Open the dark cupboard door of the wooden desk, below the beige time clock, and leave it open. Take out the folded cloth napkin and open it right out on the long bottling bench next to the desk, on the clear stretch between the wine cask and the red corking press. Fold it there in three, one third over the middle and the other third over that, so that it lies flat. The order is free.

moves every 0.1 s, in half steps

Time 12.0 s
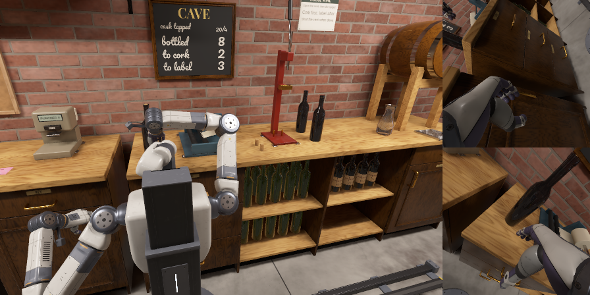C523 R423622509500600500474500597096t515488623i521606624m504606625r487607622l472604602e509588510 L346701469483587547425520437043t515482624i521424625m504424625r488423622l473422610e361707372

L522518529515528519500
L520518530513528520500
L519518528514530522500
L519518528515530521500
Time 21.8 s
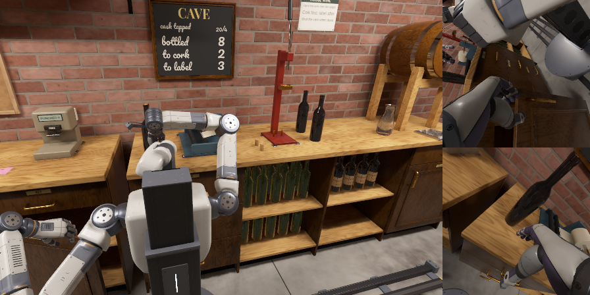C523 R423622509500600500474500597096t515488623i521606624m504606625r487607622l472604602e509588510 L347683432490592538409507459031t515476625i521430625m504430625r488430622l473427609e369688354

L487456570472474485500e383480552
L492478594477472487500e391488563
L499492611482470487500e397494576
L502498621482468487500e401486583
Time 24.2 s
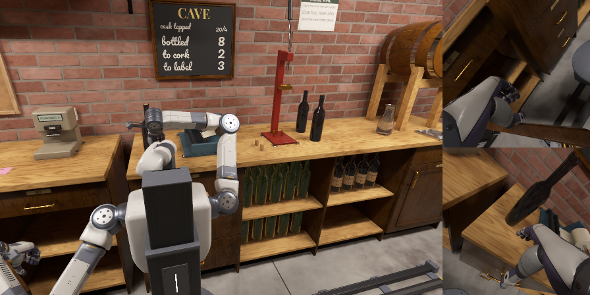C523 R423622509500600500474500596096t515488623i521606624m504606625r487607622l472604602e509588510 L322697409498600500489500401031t515476625i521430625m504430625r488430622l472427609e374696357

L438500415500470509500
L434500417499468512500
L435500419497468511500
L435500423497468511500
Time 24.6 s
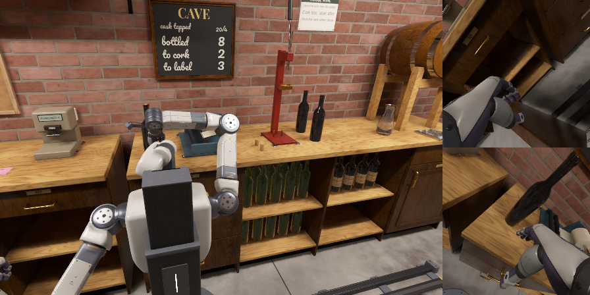C523 R423622509500600500474500596096t515488623i521606624m504606625r487607622l472604602e509588510 L308697392492600499511500401031t515476625i521430625m504430625r488430622l472427609e377694355

L435500426498470510500
L433500431498472510500
L434500437498474510500
L436500445496478509500
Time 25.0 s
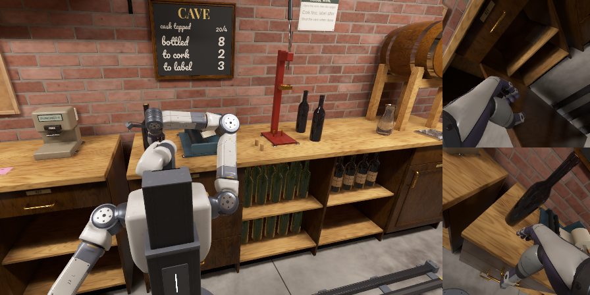C523 R423622509500600500474500596096t515488623i521606624m504606625r487607622l472604602e509588510 L294697378486599496530501405031t515476625i521430625m504430625r488430622l473427609e374692354

L439500452496480509500
L440500459497482506500e464500514
L442500462497482506500e460504518
L445500468497484506500e464498514
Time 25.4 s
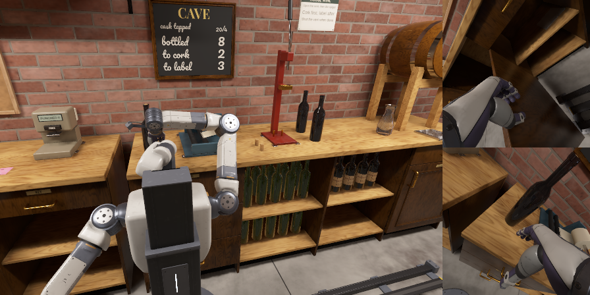C523 R423622509500600500474500597096t515488623i521606624m504606625r487607622l472604602e509588510 L282697369482598492543500410031t515476625i521430625m504430625r488430622l472427609e367690356

L450500472497484506500e467500515
L454500476498486505500e465504520
L457500482498486505500e470500516
L459500481496486505500e478494509
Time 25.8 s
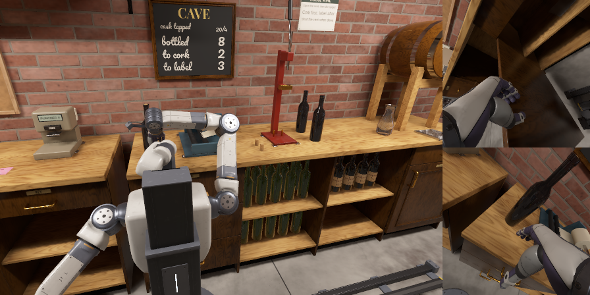C523 R423622509500600500474500596096t515488623i521606624m504606625r487607622l472604602e509587510 L272697365480597489552501414031t515476625i521430625m504430625r488430622l472427609e361690360

L464498487497488504500
L480494510502494504500
L500492538507500501500
L527490569512508498500
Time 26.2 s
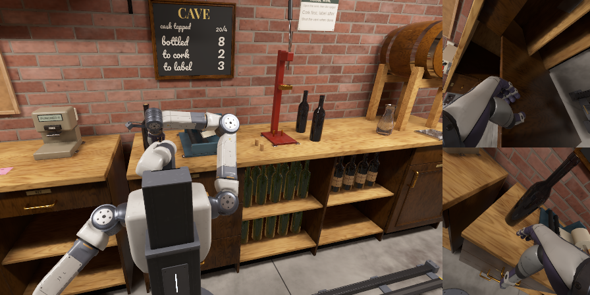C523 R423622509500600500474500597096t515488623i521606624m504606625r487607622l472604602e508588510 L270696369480597490554503416031t515476625i521430625m504430625r488430622l472427609e358690361

L543488588518514495500
L551486600520516494500
L552486601520518494500e516528510
L556490599520516494500e520528508
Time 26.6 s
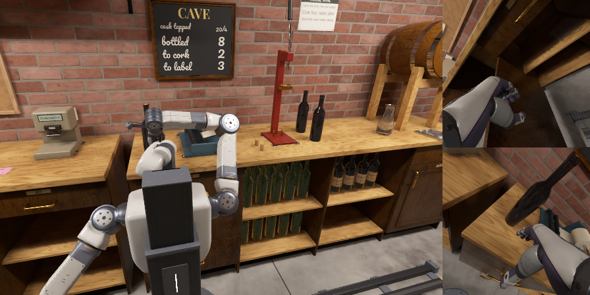C523 R423622509500600500474500597096t515488623i521606624m504606625r487607622l472604602e508588510 L280694389482598505545513411031t515476625i521430625m504430625r488430622l472427609e360696364

L558496599520516494500
L559504596519514497500
L562510594517514498500
L566514592515512499500
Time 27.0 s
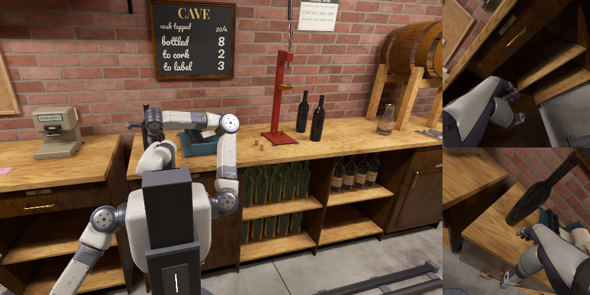C523 R423622509500600500474500597096t515488623i521606624m504606625r487607622l472604602e508588510 L293694409485597518536523410031t515476625i521430625m504430625r488430622l472427609e365705367

L566516592515512499500
L566518592515512499500
L566520592514512497500
L566520592514512497500
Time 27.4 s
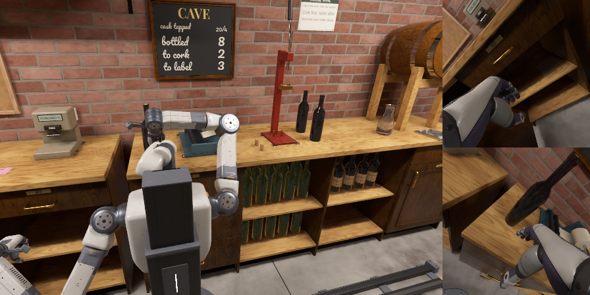C523 R423622509500600500474500597096t515488623i521606624m504606625r487607622l472604602e508588510 L307698429488595529529531409031t515476625i521430625m504430625r488430622l472427609e372714373

L561518588513510500500
L550514571512508501500
L535510550509506500500
L518504527
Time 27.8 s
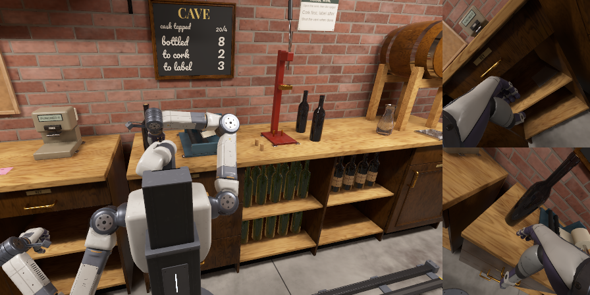C523 R423622509500600500474500597096t515488623i521606624m504606625r487607622l472604602e508588510 L316701442489593536524537411031t515476625i521430625m504430625r488430622l472427609e378721379

L507502510502502499500
hold
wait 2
Lt500502500i500498501m500501499
Lt500510501i499488502m501512492r500506497l500502500
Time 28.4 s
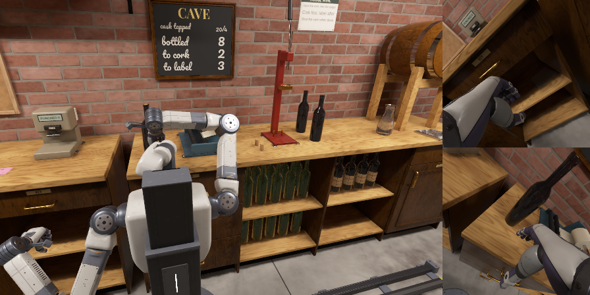C523 R423622509500600500474500597096t515488623i521606624m504606625r487607622l472604602e508588510 L317701443490593536524538411032t515477625i521428626m504431625r488430621l472427609e378721379

Lt500522501i497476501m501522477r501520484l503516495
Lt500530499i495473499m502522463r502529465l506529480
Lt500526497i495477496m502512463r502521456l506531459
Li497488497m502504474r501510466l502517460
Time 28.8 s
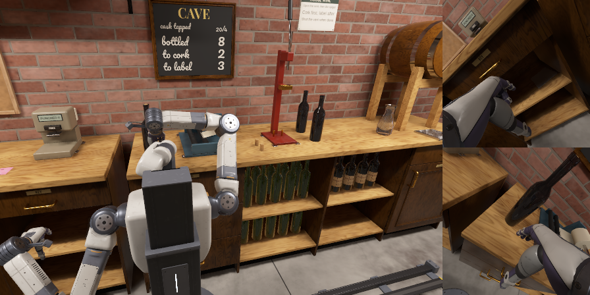C523 R423622509500600500474500597096t515488623i521606624m504606625r487607622l472604602e509588510 L317701443490593536524538411067t515508624i516397625m506455583r490460579l478462578e378721379

Lm500502490r501501481l501503474
Lm500501495l500499492
Lt500499500i500501500r500499496l500499496
L500508509t500483502i500511502
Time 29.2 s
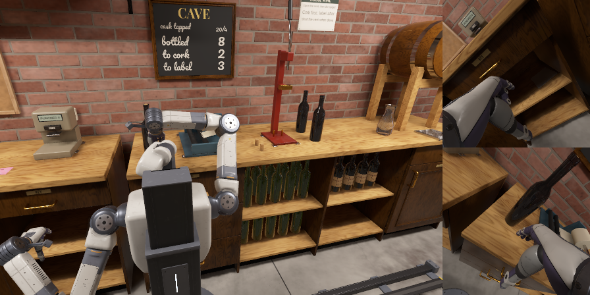C523 R423622509500600500474500597096t515488623i521606624m504606625r487607622l472604602e509588510 L317701443490593536524538411069t515510623i515396624m506456575r490460567l478461561e378721379

L499524523t500483501i500512501
L499544546497500499500t500486501i500515501
L499560564t500489500i500512500
L500570574497500499500t500486500i500512500
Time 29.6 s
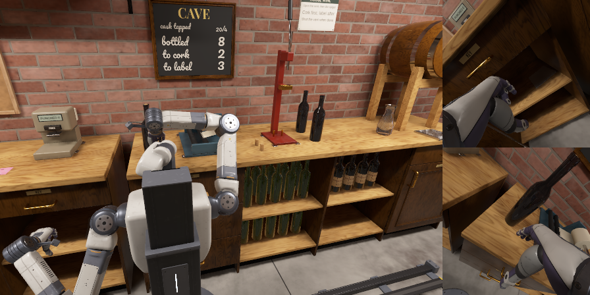C523 R423622509500600500474500597096t515488623i521606624m504606625r487607622l472604602e509588510 L317711453490593535524536410041t515491625i515414625m506456575r490459566l478461560e380724383

L499574577497500499500t500487500i500512500
L499574577497500499500t501490500i500512500
L498574575497500499500t501502500i500501500e512526545
L498572575497500499500t501490498i501512498m500500498r500500498l501500499e511524548
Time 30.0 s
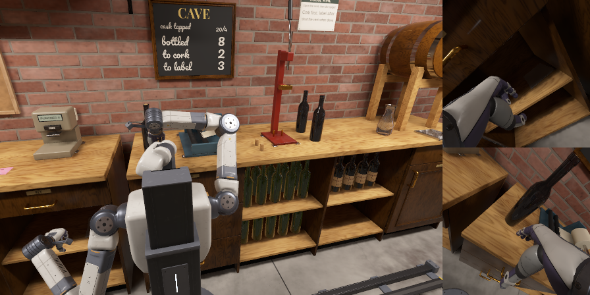C523 R423622509500600500474500597096t515488623i521606624m504606625r487607622l472604602e508588510 L317726468492594533524534409026t515482625i515424625m506456574r490459566l478461560e382729391

L499572577497500499500t500497500i500505500m500500499r500501500l501500500e510522549
L499572577497500499500m500500501e498510526
L499574577497500499500t500491499i500508499m500500501r500500499l500500499e490506516
L499564564t502475492i503524492m500500497r500500497l500500497
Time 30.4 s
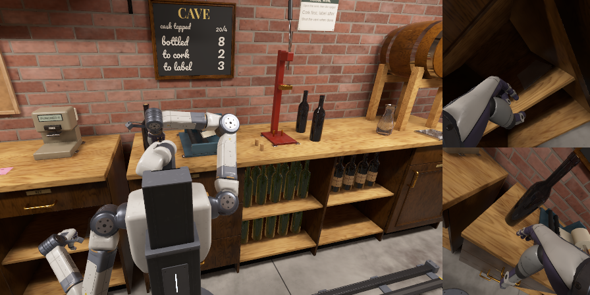C523 R423622509500600500474500597096t515488623i521606624m504606625r487607622l472604602e508588510 L317741484493595531524531408011t516472624i516435624m506456574r490460565l479461559e382732398

L499548550498500501500t500501500i500499500m500500501r500499500l500500501
L500528531m500500501l500500501
Li498485504r500500502
L501504502t499506501
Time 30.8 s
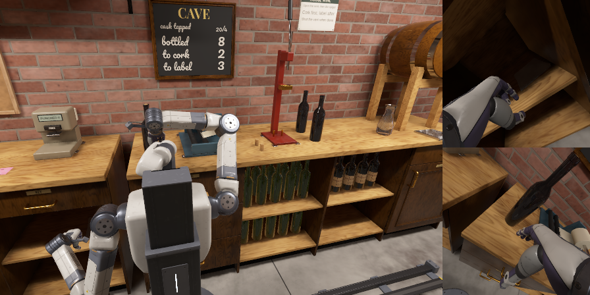C523 R423622509500600500474500597096t515488623i521606624m504606625r487607622l472604602e509588510 L317746490492595530524531408017t515475624i516431625m506456574r490460566l479461559e382733402

hold
L500500500
L499500503
L497502515496508500500
L493506531493516499500
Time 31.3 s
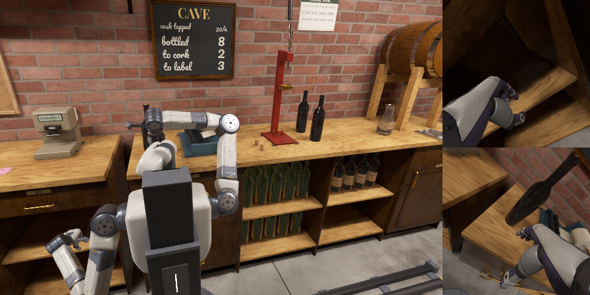C523 R423622509500600500474500597096t515488623i521606624m504606625r487607622l472604602e509588510 L317747491493595529522530407018t515476624i515430625m506456574r490460566l479461559e381733402

L490510550489526501500
L490514564488532502500
L489516571486536503500
L488516569483538502500
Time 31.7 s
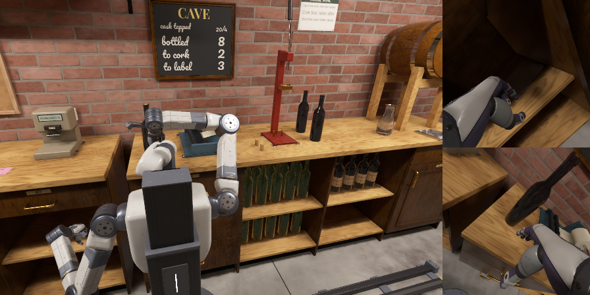C523 R423622509500600500474500597096t515488623i521606624m504606625r487607622l472604602e509588510 L315750502497598522502522402018t515476624i515430625m506456574r490460566l479461559e365730410

L488516569483538502500e424474571
L488514569485536501500
L489516571487536500500
L489516571486536503500
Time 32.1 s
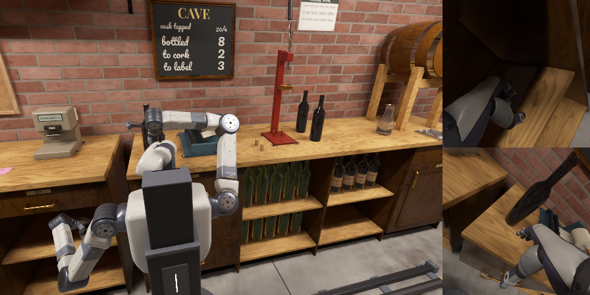C523 R423622509500600500474500597096t515488623i521606624m504606625r487607622l472604602e508588510 L313753517501599511475510404018t515476624i515430625m506456574r490460566l479461559e351724426

L489516571486536503500
L490516568486534503500
L489524557489526501500
L492534545494516501500
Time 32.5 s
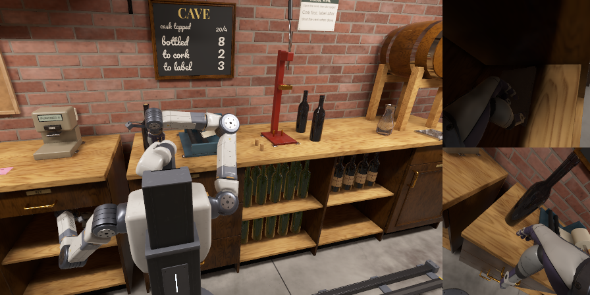C523 R423622509500600500474500597096t515488623i521606624m504606625r487607622l472604602e508588510 L311757530500600501453501411018t515476624i515430625m506456574r490460566l479461559e343715444

L494532528498508501500
L498522514
L498512505
hold
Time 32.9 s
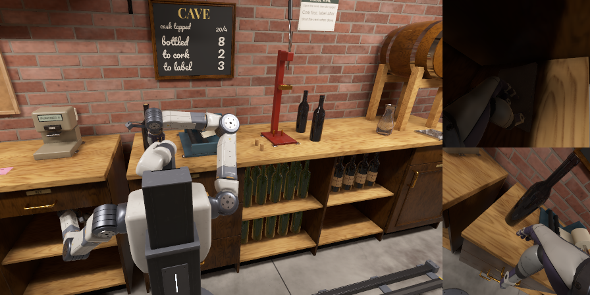C523 R423622509500600500474500596096t515488623i521606624m504606625r487607622l472604602e508588510 L310762534500600500450500413018t515476624i515430625m506456574r490460566l479461559e343713450

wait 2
L500500500
L500502500
L500504500
L500504500
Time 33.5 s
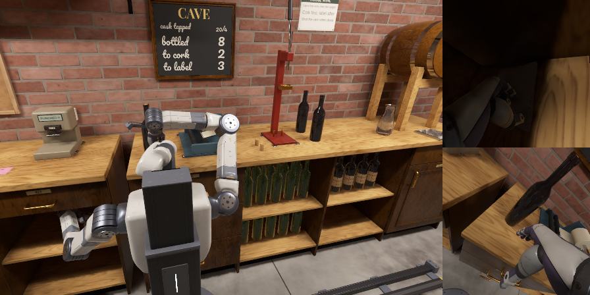C523 R423622509500600500474500597096t515488623i521606624m504606625r487607622l472604602e509588510 L310763534500600500450500413018t515476624i515430625m506456574r490460566l479461559e343714450

L500504500
L500504500
L492506493
L482506482
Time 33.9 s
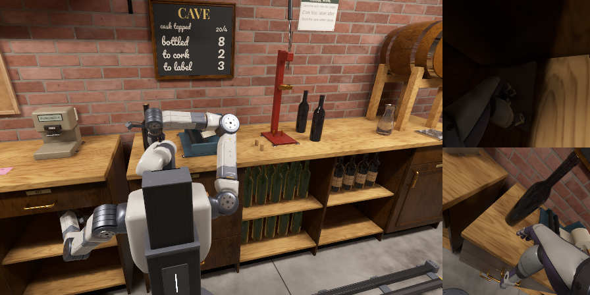C523 R423622509500600500474500597096t515488623i521606624m504606625r487607622l472604602e509588510 L309764533500600500450500413018t515476624i515430625m506456574r490460566l479461559e343714450

L471504474
L469504471
L469504471
L469506471
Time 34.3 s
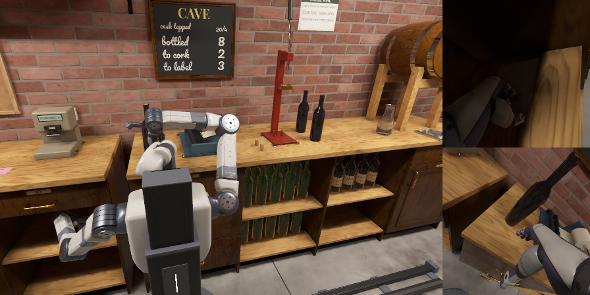C523 R423622509500600500474500597096t515488623i521606624m504606625r487607622l472604602e509588510 L303764528500600500450500413018t515476624i515430625m506456574r490460566l479461559e341712448

L467506472
L467506472
L476506479
L487506489
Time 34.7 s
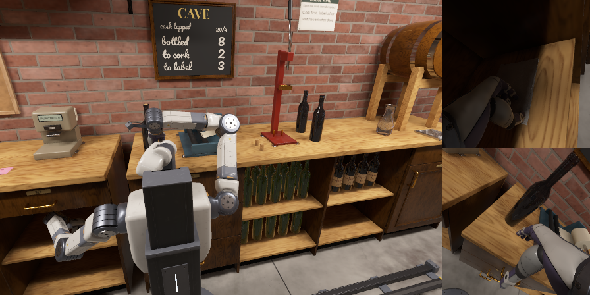C523 R423622509500600500474500597096t515488623i521606624m504606625r487607622l472604602e509588510 L297764523500600500450500413017t515475624i515430625m506456574r490460566l479461559e338710446

Lt500502501i499501500
Lt500503501
hold
L500498500
L503490501t500504500i500501500
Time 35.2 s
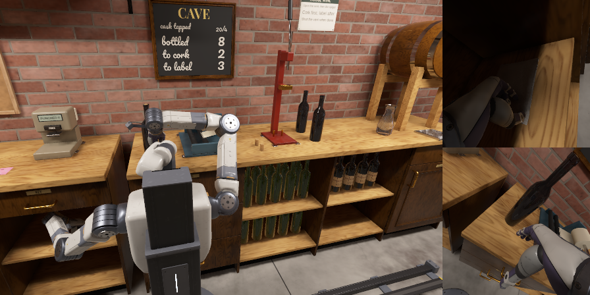C523 R423622509500600500474500597096t515488623i521606624m504606625r487607622l472604602e509588510 L297764522500600500450500413017t515476625i515430625m506456574r490460566l479461559e338710446

L508480503
L524468508500508500500t500500499
L544464516500514500500t500498500i501500500
L564476523498522501500
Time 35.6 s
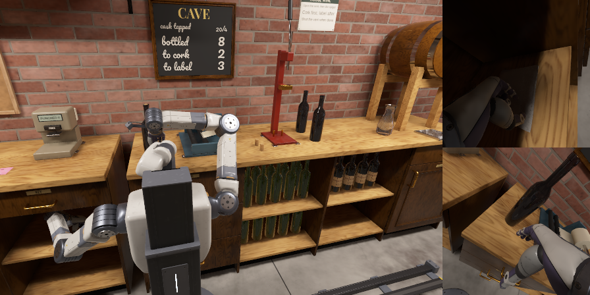C523 R423622509500600500474500597096t515488623i521606624m504606625r487607622l472604602e508588510 L301758524500600500446500416019t515478624i515430626m506456574r490460566l479461559e338711445

L576492526498526501500
L580500528499528498500i499500500
L582502528499530498500i499500500
L582500528500530500500
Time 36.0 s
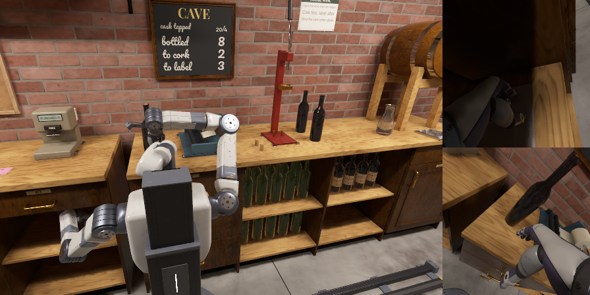C523 R423622509500600500474500597096t515488623i521606624m504606625r487607622l472604602e508588510 L318758529499600499431499428018t515476625i515430626m506456574r490460566l479461559e342714448

L576500526500528500500
L564500523500522500500
L544500516500516500500
L522500509
